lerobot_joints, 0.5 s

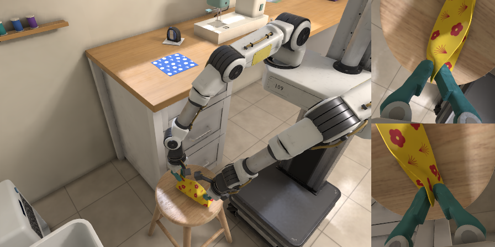R joints 6 91 -11 62 39 35 48, 493 -246 540, -1 17 -98, 100 4 0, 1. L joints -13 97 26 60 -15 11 -51, 468 -115 540, 13 -40 -91, -95 -31 0, 1. Torso joints 582. Camera 846 219 1332, -48 -58 -66, -77 64 -1
{"right_j1.pos": 5.7, "right_j2.pos": 91.4, "right_j3.pos": -11.1, "right_j4.pos": 61.9, "right_j5.pos": 39.2, "right_j6.pos": 34.6, "right_j7.pos": 48.1, "right_grip.pos": 2, "left_j1.pos": -12.7, "left_j2.pos": 97.2, "left_j3.pos": 25.8, "left_j4.pos": 60.1, "left_j5.pos": -15.4, "left_j6.pos": 10.9, "left_j7.pos": -50.5, "left_grip.pos": 2, "t1.pos": 581.8}

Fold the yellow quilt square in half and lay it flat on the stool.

{"right_j1.pos": 5.3, "right_j2.pos": 95.8, "right_j3.pos": -12.2, "right_j4.pos": 54.7, "right_j5.pos": 38.7, "right_j6.pos": 36.7, "right_j7.pos": 50.8, "right_grip.pos": 0, "left_j1.pos": -12.5, "left_j2.pos": 101.7, "left_j3.pos": 27.6, "left_j4.pos": 53.2, "left_j5.pos": -16.1, "left_j6.pos": 13.7, "left_j7.pos": -52.7, "left_grip.pos": 0, "t1.pos": 581.8}
